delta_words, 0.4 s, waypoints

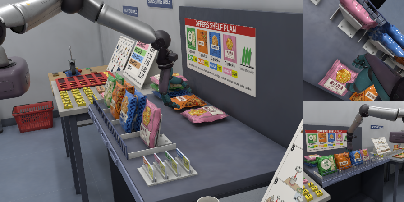R 84 420 1365, 67 70 22, -67 71 -22, 60, tips 14 10 124, 21 84 125, 4 84 125, -12 85 122, -28 87 109. Base. Camera 527, -3 30 95, 100 8 0

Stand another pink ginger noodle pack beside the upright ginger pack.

R right 21 down 60 away 6 cw 1 open 1t500500500i500500500m500501500r500500500 B500500500
